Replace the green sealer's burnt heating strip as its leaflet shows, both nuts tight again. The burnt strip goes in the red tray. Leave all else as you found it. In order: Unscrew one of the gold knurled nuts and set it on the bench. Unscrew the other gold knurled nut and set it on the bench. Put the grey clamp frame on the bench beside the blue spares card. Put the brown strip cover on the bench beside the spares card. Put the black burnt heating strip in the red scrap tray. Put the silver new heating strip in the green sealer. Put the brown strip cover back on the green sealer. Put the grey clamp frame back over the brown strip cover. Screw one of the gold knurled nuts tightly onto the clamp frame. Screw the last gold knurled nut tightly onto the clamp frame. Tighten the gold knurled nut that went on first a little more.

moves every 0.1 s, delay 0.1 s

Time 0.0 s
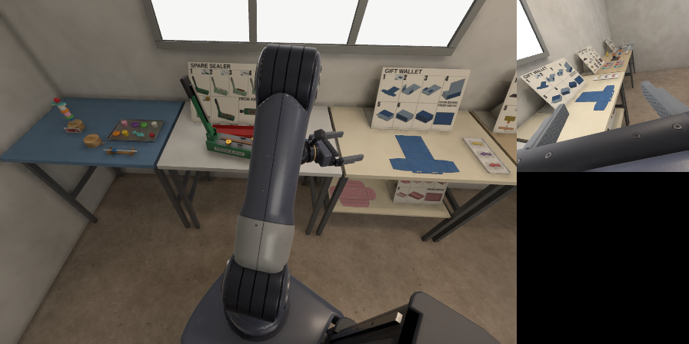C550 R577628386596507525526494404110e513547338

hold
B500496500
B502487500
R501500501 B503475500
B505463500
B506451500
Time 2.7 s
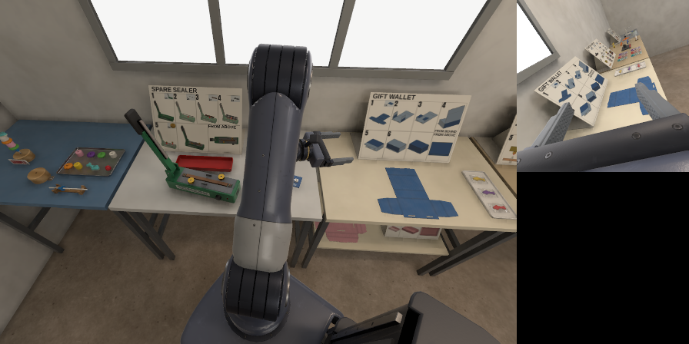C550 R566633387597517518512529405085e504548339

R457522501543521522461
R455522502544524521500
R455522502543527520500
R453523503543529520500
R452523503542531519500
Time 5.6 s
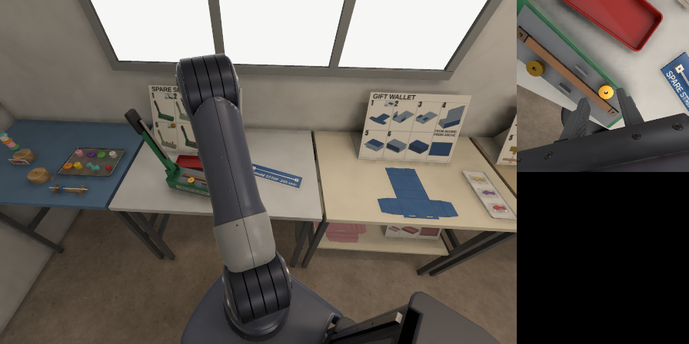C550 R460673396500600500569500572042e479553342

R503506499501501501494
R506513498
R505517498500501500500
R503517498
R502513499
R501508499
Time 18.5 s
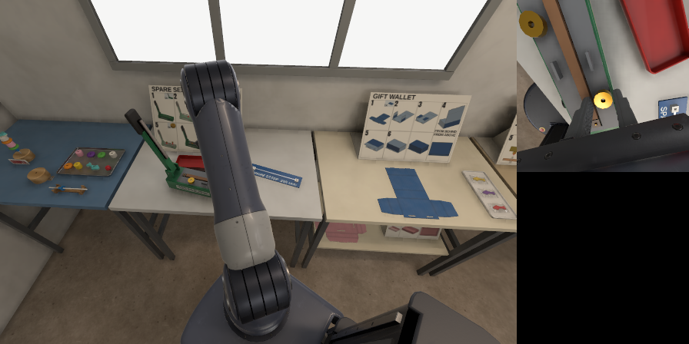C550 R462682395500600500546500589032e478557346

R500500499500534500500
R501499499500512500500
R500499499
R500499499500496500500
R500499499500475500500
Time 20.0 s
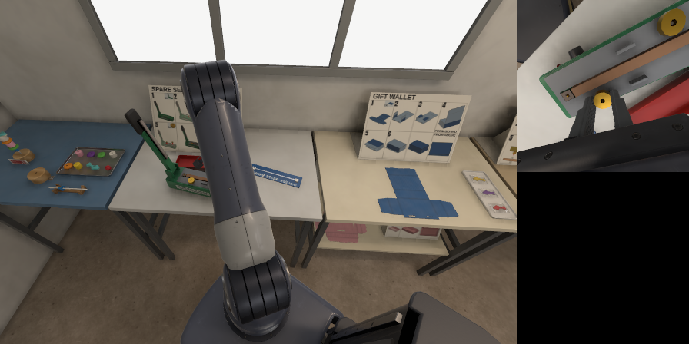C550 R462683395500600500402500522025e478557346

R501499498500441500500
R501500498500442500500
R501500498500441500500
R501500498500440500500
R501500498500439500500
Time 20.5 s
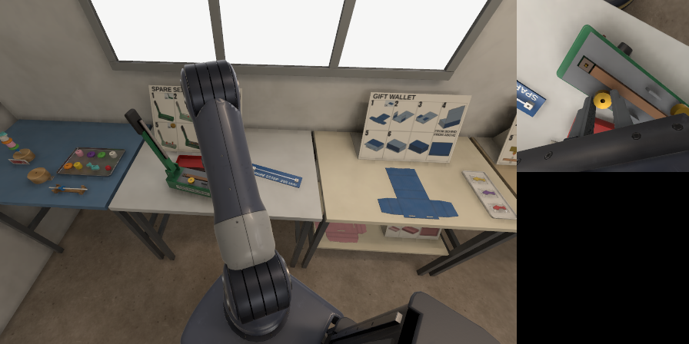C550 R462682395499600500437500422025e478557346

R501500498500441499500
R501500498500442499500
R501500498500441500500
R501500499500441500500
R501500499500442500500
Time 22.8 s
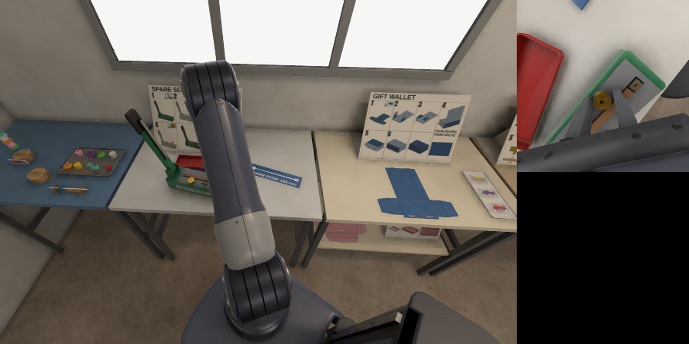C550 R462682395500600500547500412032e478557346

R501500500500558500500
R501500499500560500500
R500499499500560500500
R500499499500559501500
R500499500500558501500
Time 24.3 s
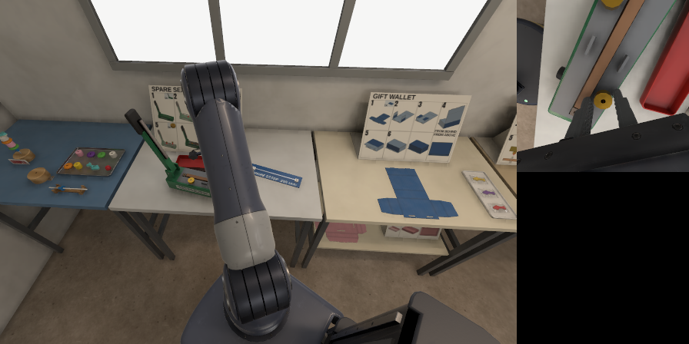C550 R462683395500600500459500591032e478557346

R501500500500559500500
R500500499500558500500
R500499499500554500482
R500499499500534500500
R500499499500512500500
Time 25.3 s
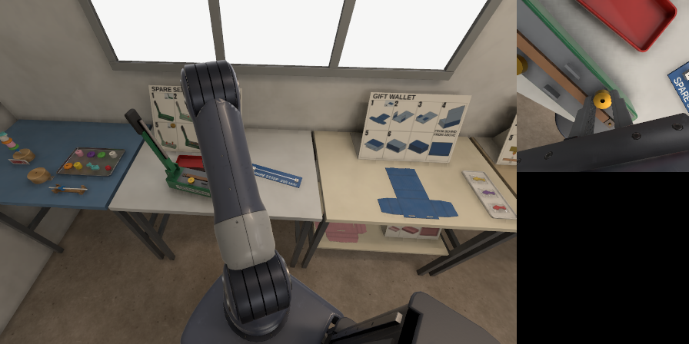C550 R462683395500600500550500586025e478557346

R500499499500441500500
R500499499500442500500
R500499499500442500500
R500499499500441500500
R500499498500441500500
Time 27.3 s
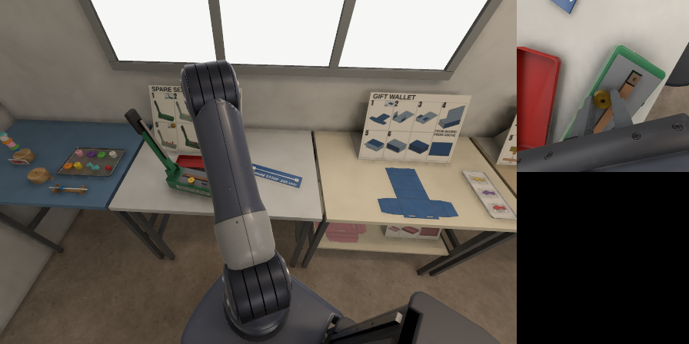C550 R461682395500600500561500421025e478557346

R502500500500446500500
R502500500500466500500
R502500500501487500515
R501500500501498500507
R501500499500500500500
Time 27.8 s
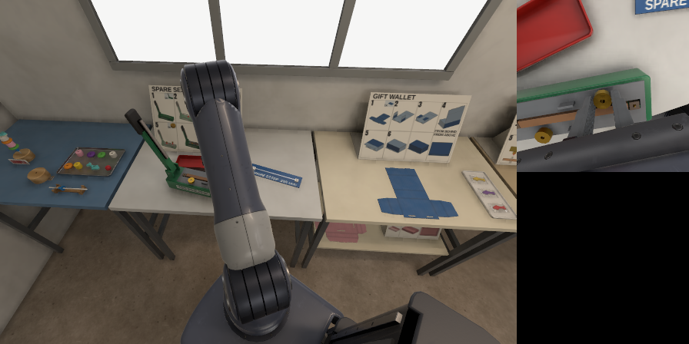C550 R462682395500600500599500484031e479557346

hold
hold
R500499500
hold
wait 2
R500500499500525500500
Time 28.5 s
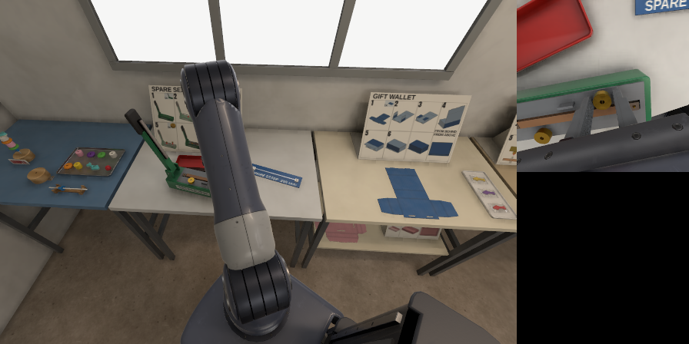C550 R462683395500600500599500484032e478557346

R500500499500549500500
R501499499500559500500
R501499499500559500500
R500499500500559500500
R500500500500560500500
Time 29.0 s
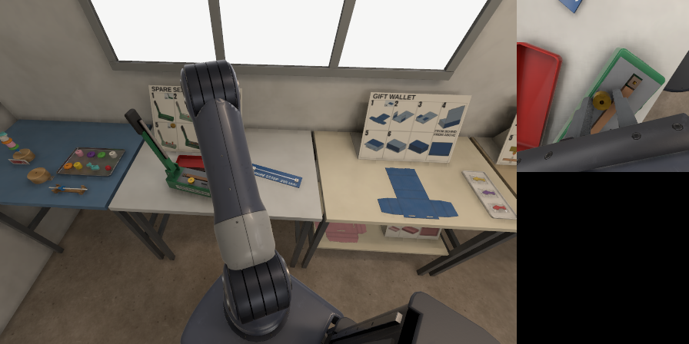C550 R462682395500600500538500407032e478557346

R500500499500559500500
R501499499500558501500
R501499500500559501500
R500499500499560500500
R500500499499558500500
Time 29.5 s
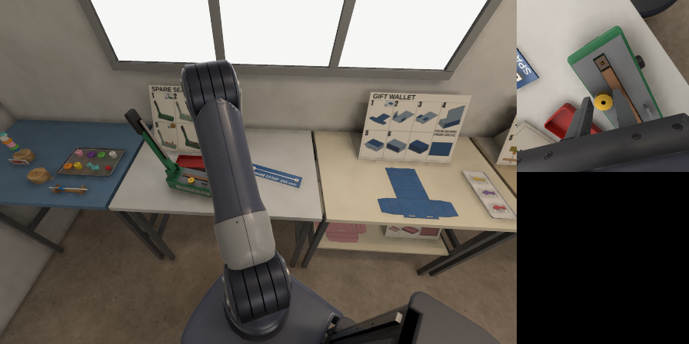C550 R462682395500600500433499425032e479558346

R500500499500559500500
R501499499500559500500
R500499499500559500500
R500499500500559500500
R500499500500560500500
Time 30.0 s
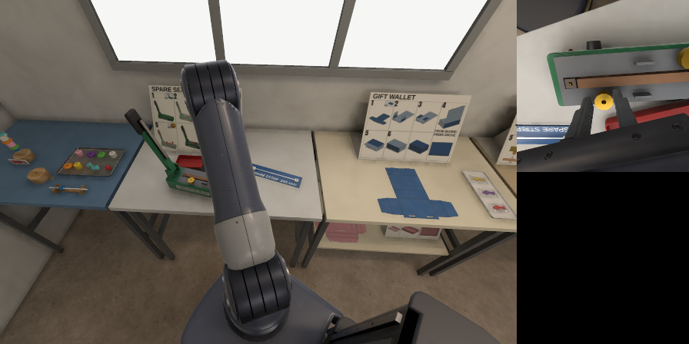C550 R462683395500600500403500526032e478557346

R501499499500560500500
R501500499500559500500
R500500500500559500500
R500500500500560501500
R500499499500559501500
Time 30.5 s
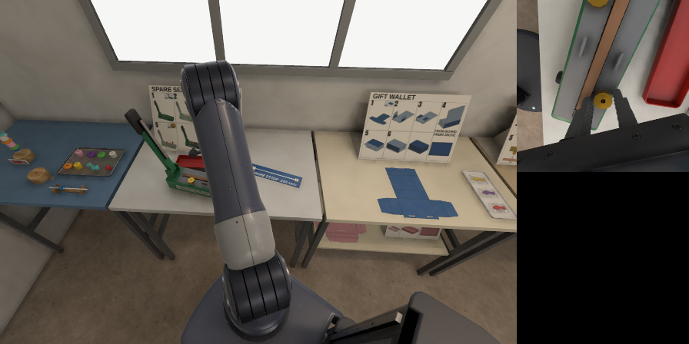C550 R462683395499600500481500598032e479558346

R501499499500558500500
R500499499500558500500
R500499499500554500482
R500499500500536500500
hold
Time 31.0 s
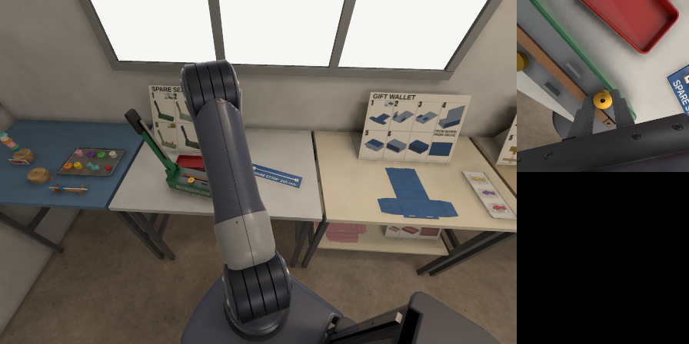C550 R462682395499600500569500572025e479557346

R500500500500502500500
R500500500500496500500
R500500500500475500500
R500500500500453500500
R500500500500443500500
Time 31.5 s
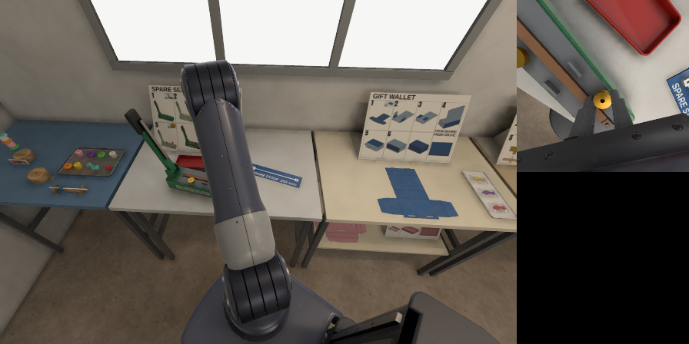C550 R462682395500600500542500591025e478557346

R500500499500440500500
R500500499500440500500
R500500499500441500500
R500500499500442500500
R500500498500441500500
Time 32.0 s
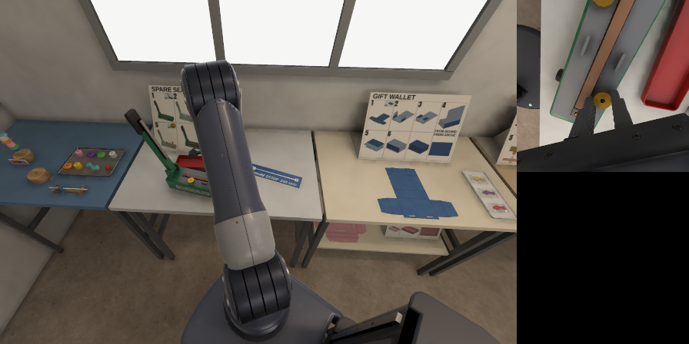C550 R462682395500600500437500578025e478558346

R500500498500440500500
R500500498500440500500
R501500498500440500500
R501500498500440500500
R501500498500441500500
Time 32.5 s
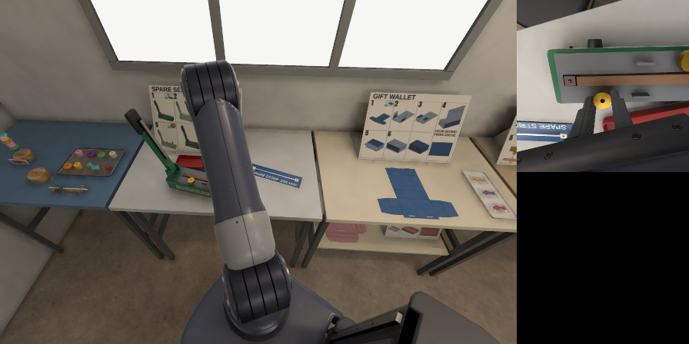C550 R462682395500600500401500488025e478557346

R501500498500442500500
R502500498500441500500
R502500498500440500500
R502500498500439500500
R502500498500440499500
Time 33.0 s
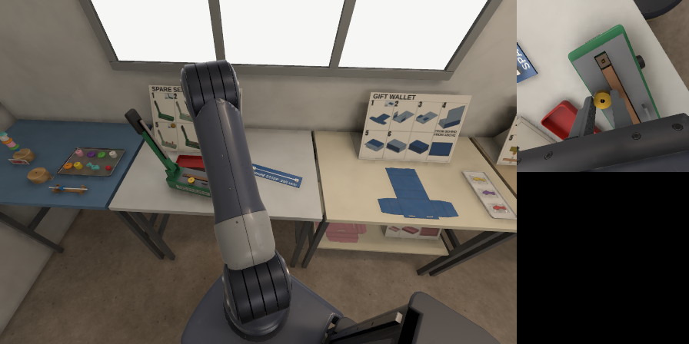C550 R461682395499600500478500403024e479557346

R502500499500442499500
R502500499500442499500
R502500499501441500500
R502500499501441500500
R502500500501441500500
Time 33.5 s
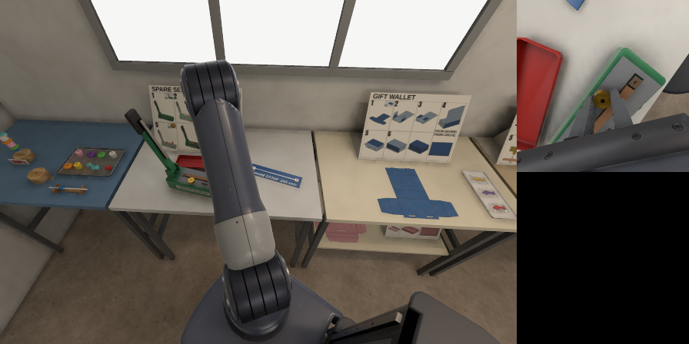C550 R462682395499600500577501436024e479557346

R502501500500444499500
R501501500500466500500
R501500500500488500500
R501498500
R501496500
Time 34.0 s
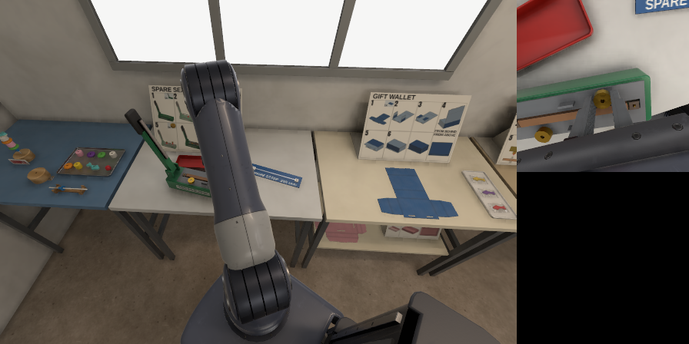C550 R462682395500600499599500484024e479557346

R501496500
R501498500501500500500
hold
hold
R501494500
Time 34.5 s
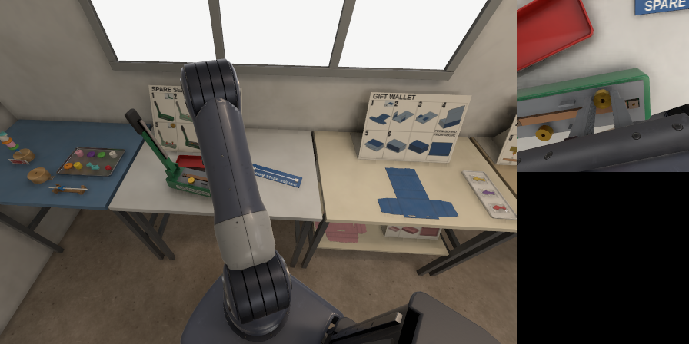C550 R462681395499600500599501484024e479557345

R501489500
R501486499
R500487499
R500492499
R500497500
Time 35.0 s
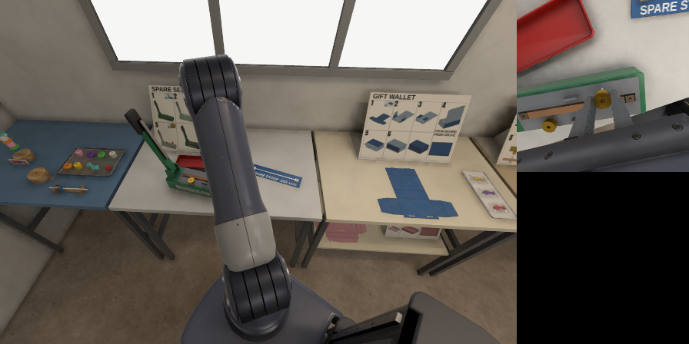C550 R462676395500600500599500484024e479554343

hold
hold
R504500498500509500500
R508500495500520500500
R513499493501532500500
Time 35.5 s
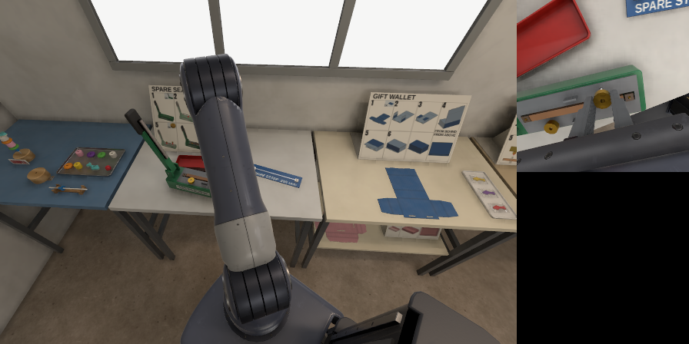C550 R463676395500600500597500475025e480553343

R516499491500542500500
R519500490500549500500
R520500490500552500500
R520499489500552500500
R520500489500552500500
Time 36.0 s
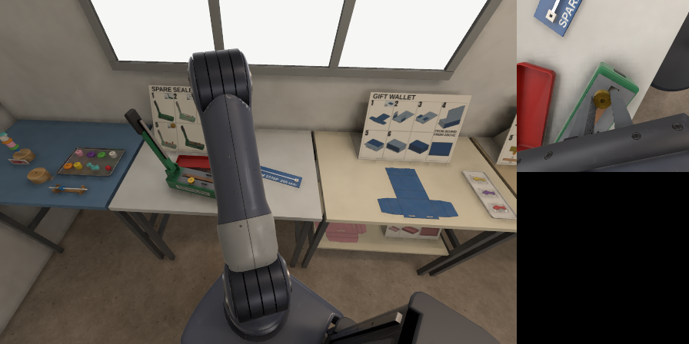C550 R473676389500600501536501407025e485550340

R520501489499552500500
R520501490499552500500
R520504490500553500500
R520508489500552500500
R519514490500550500500
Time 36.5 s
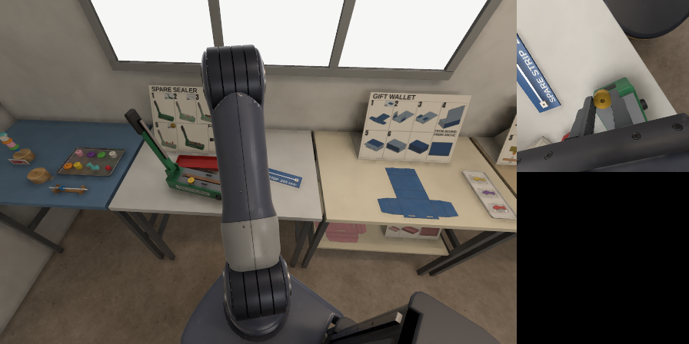C550 R484678384500600500442500419025e491548340

R517521490500547500500
R513530493500534500500
R508537496500521500500
R504534497500511500500
R501525499
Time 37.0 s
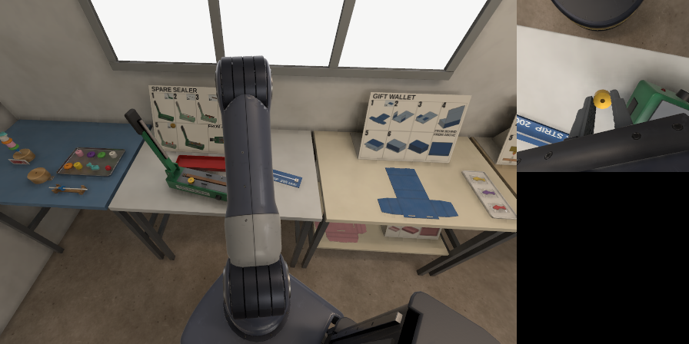C550 R490694381500600500408500462024e493558349

R500517500
R500509499
R500504499
R500502499500500500515
R500502499500500500511
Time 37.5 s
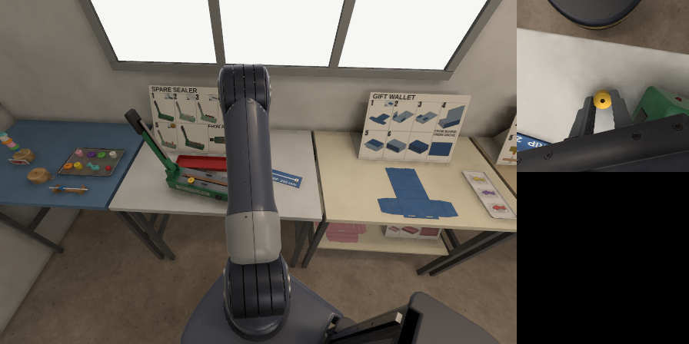C550 R490699381500600500407500462031e493562352

hold
hold
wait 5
R499499500
hold
hold
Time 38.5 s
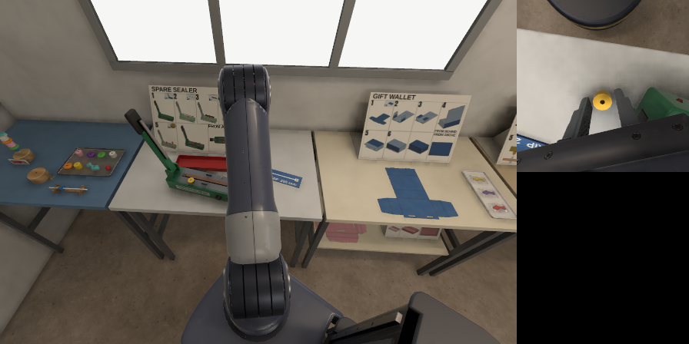C550 R490699381500600500407500462035e493562352

hold
R500490499
R500478499
R499465500500501500500
R496456501500506500500
R483456502500522500500
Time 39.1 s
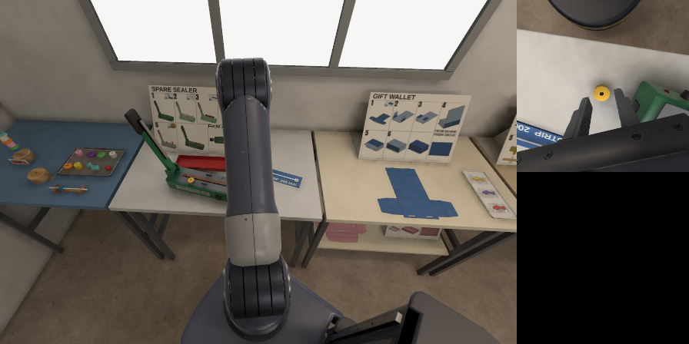C550 R489688381500600500407500464035e493552343

R469464504500538500500
R460475507500549500500
R457485507500554501507
R456494507500554501500
R455497507500555501500
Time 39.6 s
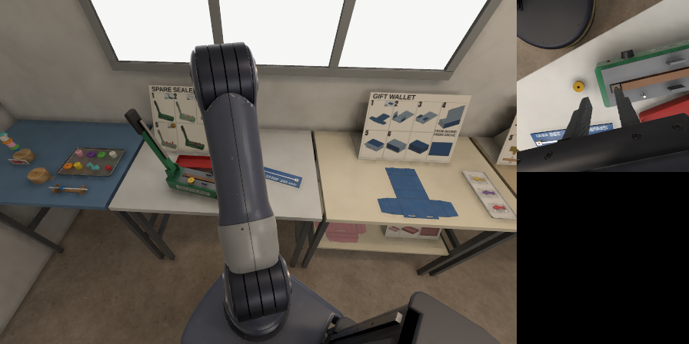C550 R471674384500600501409500541043e483547336

R455499507500556501500
R456500507500557501500
R456502507500557501500
R456502507500556501500
R460501507500551501500
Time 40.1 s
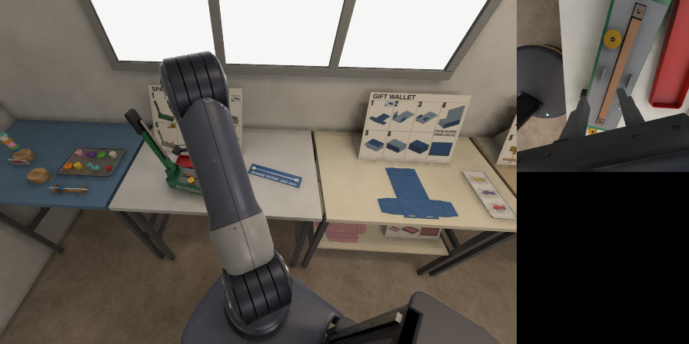C550 R447674388500600500489500599042e470553338

R464500506500545501500
R473500504501534500500
R483500502501522500500
R493500501500511501500
hold
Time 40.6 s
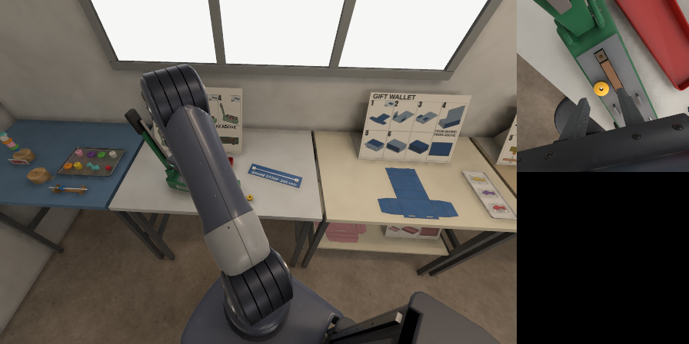C550 R432674390500600501551499586042e464557339

hold
hold
hold
R501505499500500500493
R501512499
R501515499
